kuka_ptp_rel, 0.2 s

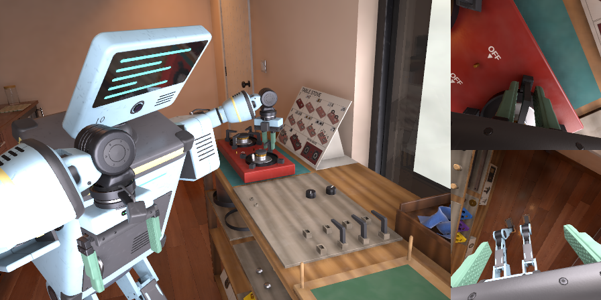R joints 138 45 -79 125 -62 102 -95, 352 -175 1110, 0 0 -100, 0 -100 0, 110. L joints -55 47 99 90 84 -106 54, 54 744 985, 0 0 -100, 99 14 0, 24. Torso joints 409. Base. Camera 818 -444 1479, -61 72 -33, 78 62 -8

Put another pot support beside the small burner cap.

L: PTP_REL {A1 -0.32, A2 0.17, A3 0.85, A4 -0.11, A5 0.18, A6 -0.62, A7 0.03}
